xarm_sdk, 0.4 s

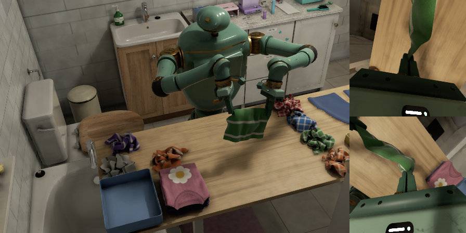R 574 -95 281, 30 14 -94, 83 -53 19, 2. L 578 84 223, 26 -26 -93, -97 -10 -24, 3. Base. Camera 1736 -585 1243, -77 16 -62, 26 96 -7
right.set_servo_cartesian([574.4, -95.0, 280.9, 168.9, -16.0, 60.3])
right.set_gripper_position(14)
left.set_servo_cartesian([577.9, 84.0, 222.6, -165.5, -16.1, -87.9])
left.set_gripper_position(22)
base.move(0.0, 0.0, 0.0)

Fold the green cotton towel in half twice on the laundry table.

right.set_servo_cartesian([581.9, -100.5, 250.3, 163.1, -10.3, 76.5])
right.set_gripper_position(22)
left.set_servo_cartesian([585.1, 93.0, 214.0, -162.8, -9.0, -89.5])
left.set_gripper_position(30)
